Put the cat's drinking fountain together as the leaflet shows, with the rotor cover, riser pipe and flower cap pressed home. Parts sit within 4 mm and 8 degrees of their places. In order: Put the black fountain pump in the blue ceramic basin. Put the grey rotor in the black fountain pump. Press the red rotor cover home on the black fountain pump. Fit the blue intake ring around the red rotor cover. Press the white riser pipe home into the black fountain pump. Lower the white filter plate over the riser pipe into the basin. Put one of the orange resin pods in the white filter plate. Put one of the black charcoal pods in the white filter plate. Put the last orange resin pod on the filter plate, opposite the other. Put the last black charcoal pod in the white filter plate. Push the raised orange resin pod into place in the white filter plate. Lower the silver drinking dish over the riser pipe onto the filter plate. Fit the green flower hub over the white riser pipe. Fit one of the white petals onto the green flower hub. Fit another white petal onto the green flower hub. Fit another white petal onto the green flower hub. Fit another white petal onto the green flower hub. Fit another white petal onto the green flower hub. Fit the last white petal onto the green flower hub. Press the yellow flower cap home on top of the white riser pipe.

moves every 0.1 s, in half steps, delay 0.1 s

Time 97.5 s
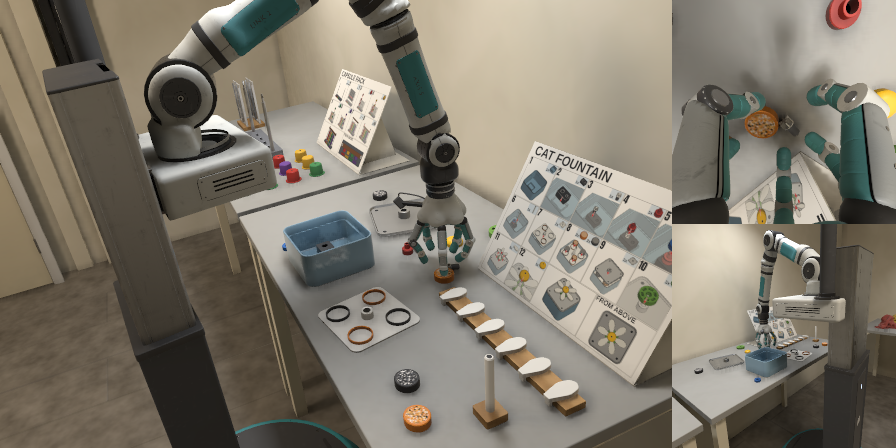C527 R539660515500600500599500513057t500455647i548484647m519527646r481526646l440481647e501502507

R496510499
R498502499
hold
hold
R498502499500498500500
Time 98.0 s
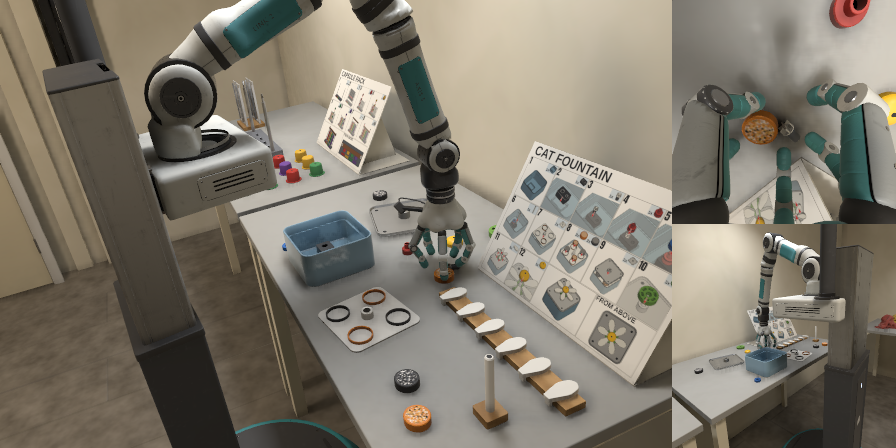C527 R539662515500600500599500513057t500455647i548484647m519527646r481526646l440481647e503504507

R498506499
R498510499
R499512497
R499512497
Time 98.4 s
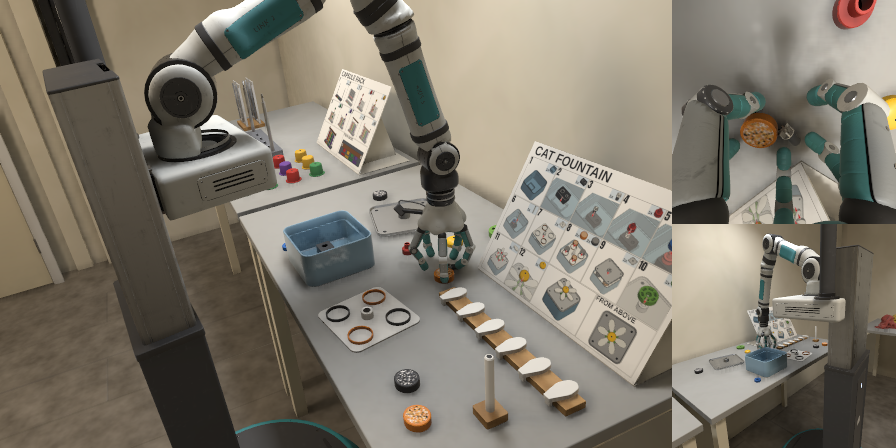C527 R539664515500600500599500514057t500455647i548484647m519527646r481526646l440481647e503506507

R501510498
R500508500
R498504499
R498502499
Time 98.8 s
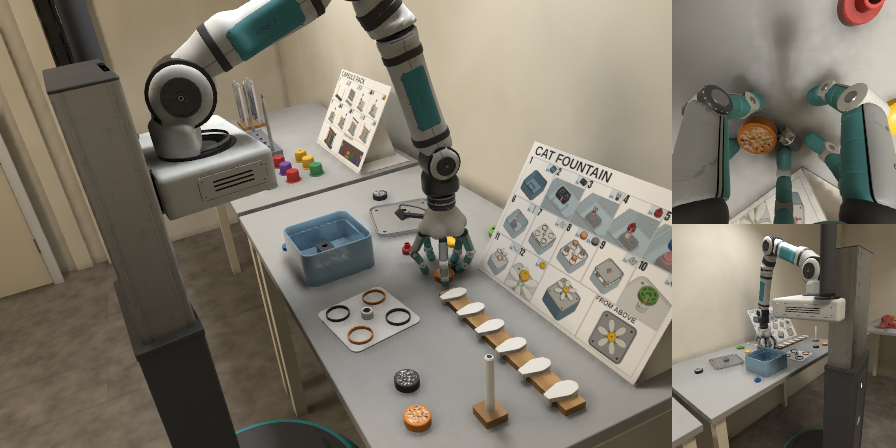C527 R539666515500600500599500514057t500455647i548484647m519527646r481526646l440481647e505508508

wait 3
Rm498498501r502498501
hold
hold
Rm498498500r502498500
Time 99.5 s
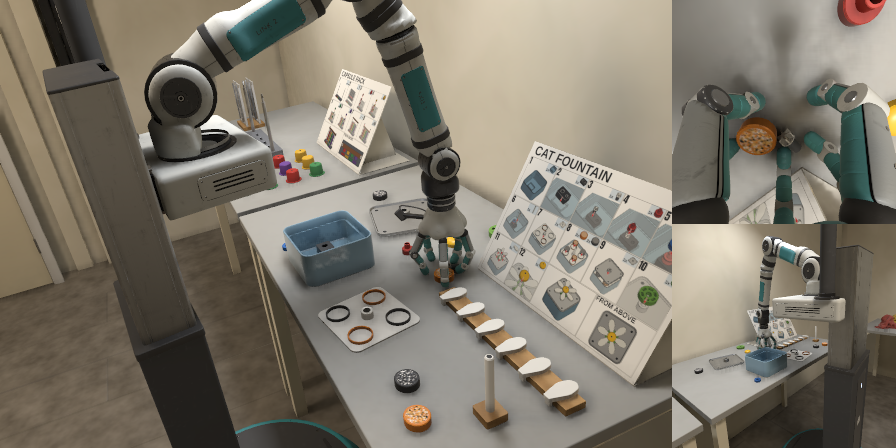C527 R539666515500600500599500514055t500455647i548484647m518525647r482525647l440481647e505508508

Rm498498500r502498500
Rr502497500
hold
Rm499499500r501497500
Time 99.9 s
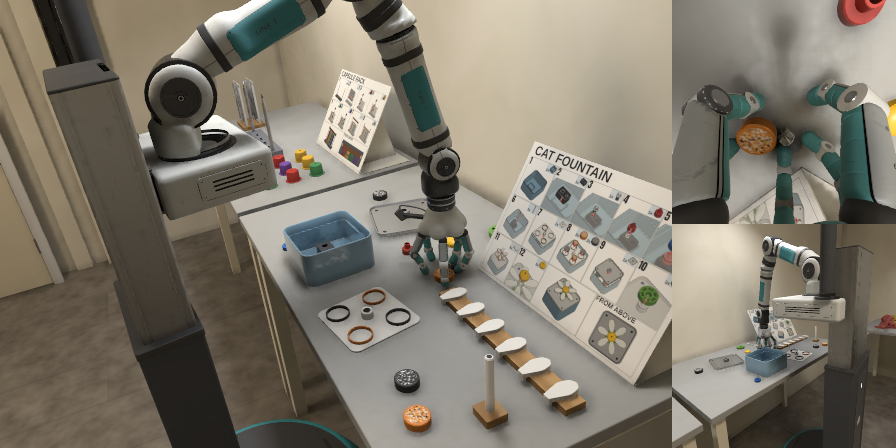C527 R539666515500600500599500514052t500455647i548484647m517524647r484523647l440481647e505508508

Rr501497500
Rm499498500r501497500
Rr501497500
Rr502497500
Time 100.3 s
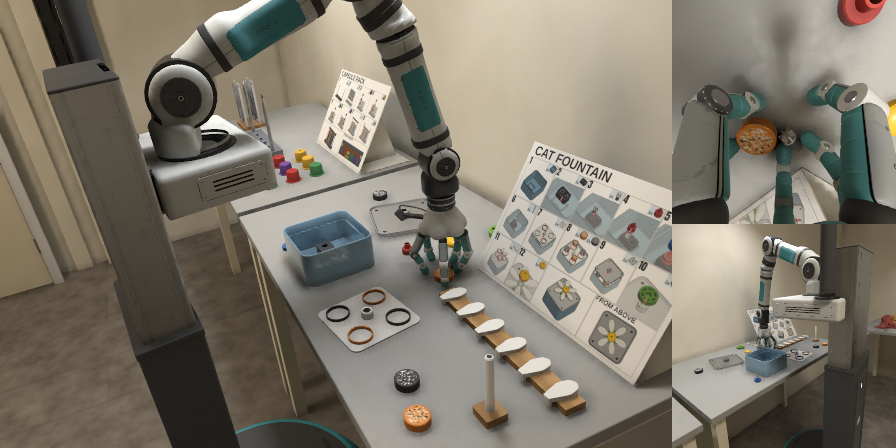C527 R539666515500600500599500514048t500455647i548484647m516522647r485520647l440481647e505508508

hold
hold
Rr503498500
Rr503498500
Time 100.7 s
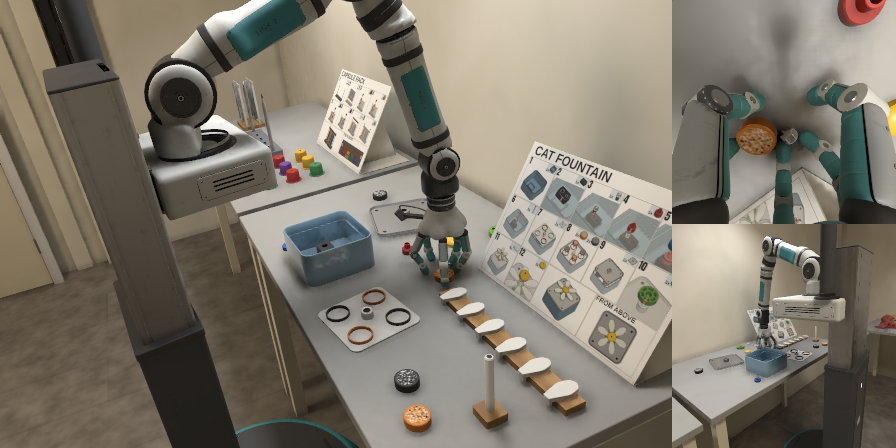C527 R539666515500600500599500514046t500455647i548484647m516521647r487517647l440481647e505508508

Rm499499500r504498500
Rr504497499
Rr504497498
Rm499499500r503498498
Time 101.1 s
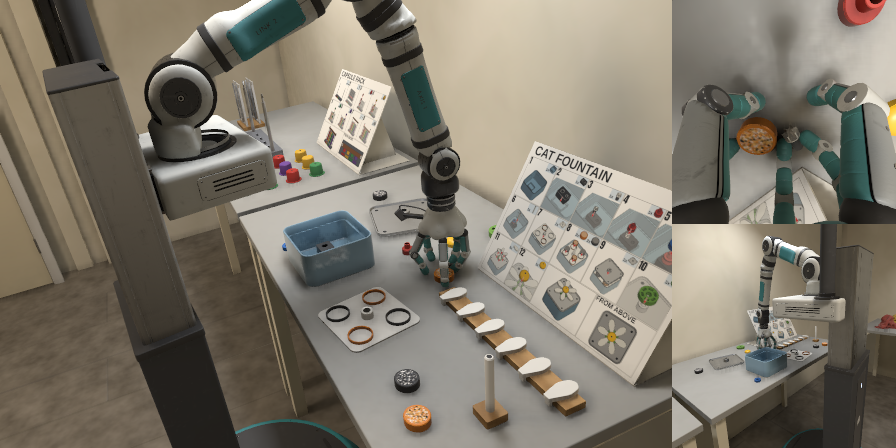C527 R539666515500600500599500514043t500455647i548484647m515521647r490514647l440481647e505508508

Rr501501499
Rr499503500
hold
R498496499r498503500
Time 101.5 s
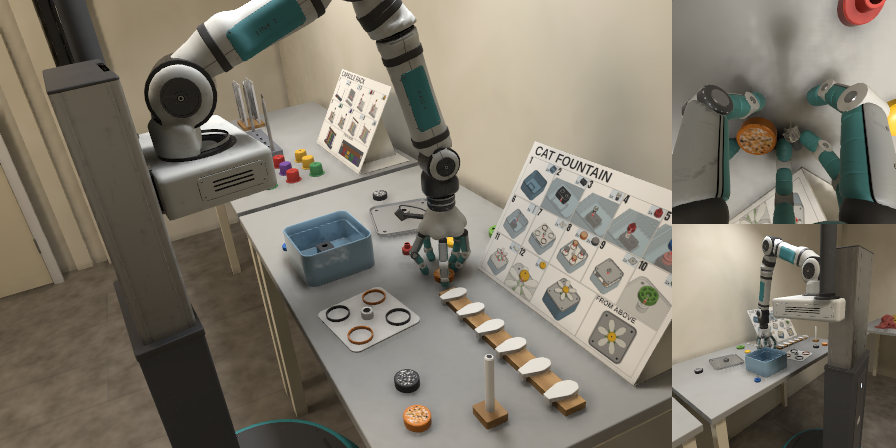C527 R539666515500600500599500514043t500455647i548484647m515521648r490515646l440481647e505508508

R499494497r499502501
R499488497m499499500r500501501
R498484499m499498500r501498500
R500482500r502497500
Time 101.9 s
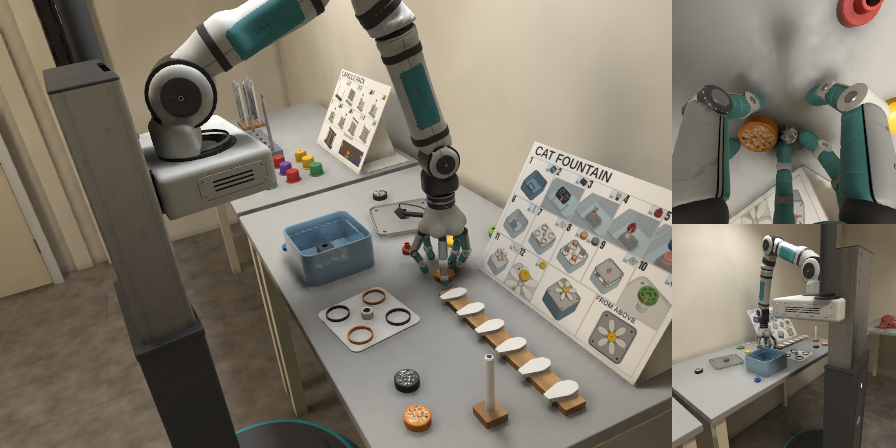C527 R539664515500600500599500514044t500455647i548484647m515521648r488517647l440481647e504506507

R500480500
R499476497r503497499
R499476497m498499500
R499480497m498498500r502499498
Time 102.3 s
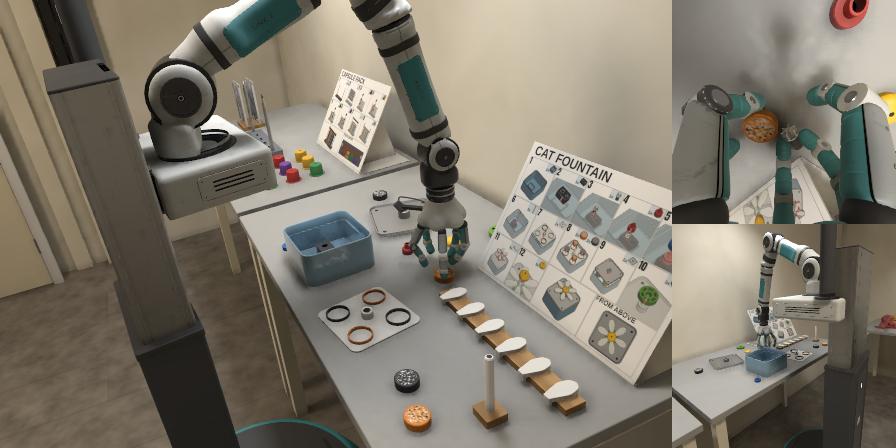C527 R539660515500600500599500514042t500455647i548484647m515520648r489514647l440481647e502504507

R498486499r501502499
R498490499r500504500
Rr500505501
R501498498
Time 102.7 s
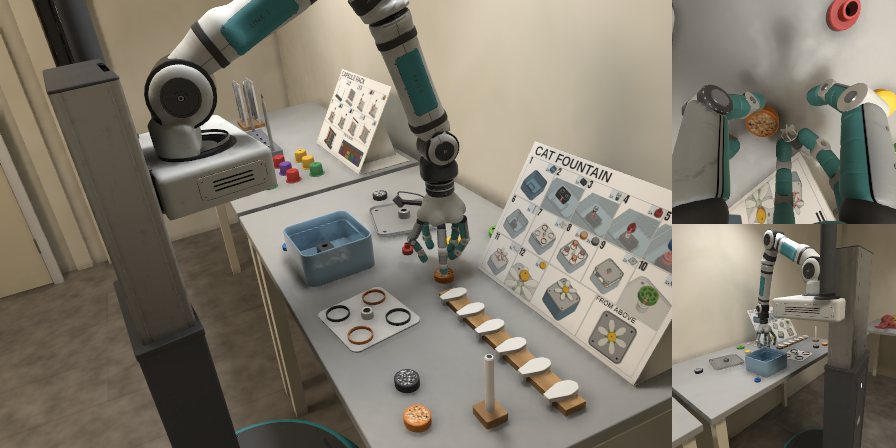C527 R539658515500600500599500514043t500455647i548484647m515519649r489516646l440481647e501501507

hold
R498494499
R496468507500492500500
R495438515500480500500
